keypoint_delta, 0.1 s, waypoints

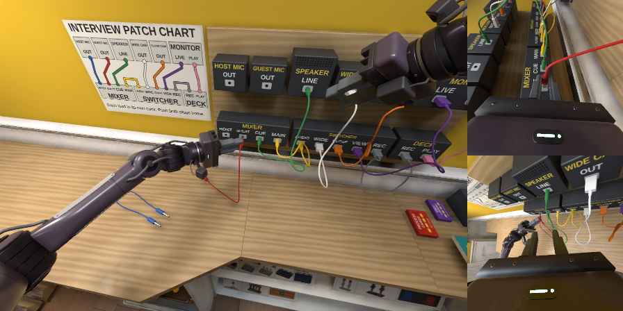R 206 191 359, -44 71 55, 86 52 2, 30. L 15 419 484, 92 7 38, -8 100 2, 12. Base. Head -2 44. Camera 654, 0 70 72, 100 0 0

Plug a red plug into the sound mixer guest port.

R500500500500500500499500500 L500500500501488498499512499 B500500500 E500502
